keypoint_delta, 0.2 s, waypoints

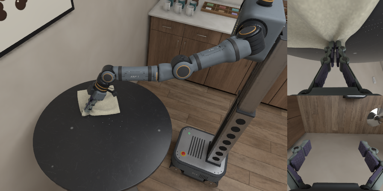R 371 490 1387, 0 100 0, -38 0 -93, 106. L -236 804 655, -49 85 -20, 38 0 -93, 2. Camera 1908, 4 73 69, 100 -5 0

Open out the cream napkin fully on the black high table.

R499500500 L500501500498501505501501496
